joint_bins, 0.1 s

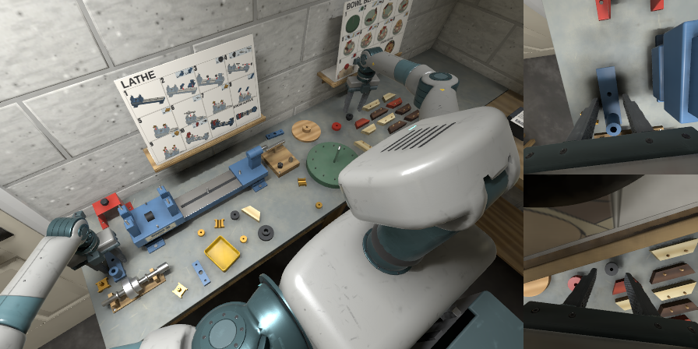R joints 75 61 -90 48 -87 76 -168, 616 -700 70, 0 1 -100, -42 -91 -1, 59. L joints 62 66 -82 100 76 -75 36, 540 457 28, 0 0 -100, 2 -100 0, 50. Torso joints 805. Base. Camera 48 221 926, 47 -34 -82, -56 -83 1

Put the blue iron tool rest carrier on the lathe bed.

128 128 128 128 128 128 128 118 127 128 128 128 128 129 128 100 128 128 128 128
